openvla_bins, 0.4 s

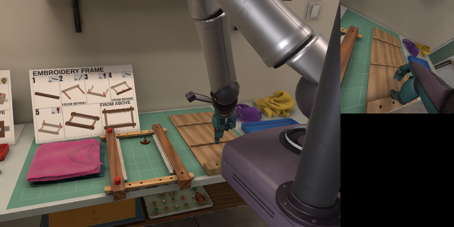R 166 81 902, -1 91 41, 28 -39 88, 32, tips 15 24 124, 24 70 125, 7 70 125, -10 40 66, -21 39 60. Base. Camera 538, 2 -92 -40

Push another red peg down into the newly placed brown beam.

158 133 120 128 82 108 85 128 128 128 128 128 128 128 128 128 128 128 128 128 128 128 128 128 128
